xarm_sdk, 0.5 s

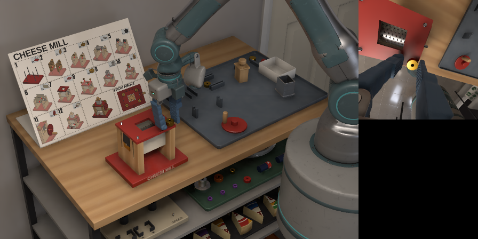R 394 306 157, 1 -10 -99, 9 -99 10, 35. Base. Camera -759 1073 1165, 67 -46 -59, -56 -83 1
arm.set_servo_cartesian([394.0, 306.1, 156.5, 174.2, -0.1, 5.3])
arm.set_gripper_position(327)
base.move(0.0, 0.0, 0.0)

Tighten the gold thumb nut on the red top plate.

arm.set_servo_cartesian([394.9, 307.1, 155.9, 174.1, 0.0, 9.0])
arm.set_gripper_position(242)
base.move(0.0, -0.2, 0.0)
